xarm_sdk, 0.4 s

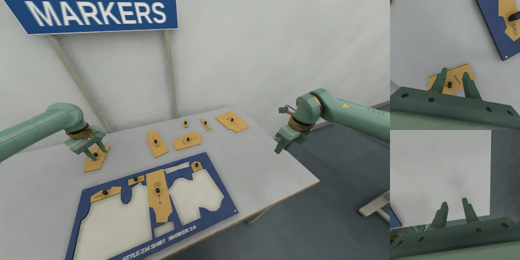R 508 -350 108, 0 0 -100, 40 -92 0, 34. L 510 422 61, -1 0 -100, -89 45 1, 37. Base. Camera 171 1 523, 73 1 -68, 1 -100 0
right.set_servo_cartesian([507.7, -349.7, 107.7, 180.0, 0.1, 23.7])
right.set_gripper_position(265)
left.set_servo_cartesian([510.1, 422.1, 60.7, 179.7, -0.3, -116.5])
left.set_gripper_position(288)
base.move(0.0, 0.0, 0.0)

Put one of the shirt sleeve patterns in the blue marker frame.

right.set_servo_cartesian([507.8, -349.8, 107.5, 180.0, 0.1, 23.7])
left.set_servo_cartesian([535.0, 467.7, 55.7, 180.2, 0.0, -103.2])
base.move(0.0, 0.1, 0.0)
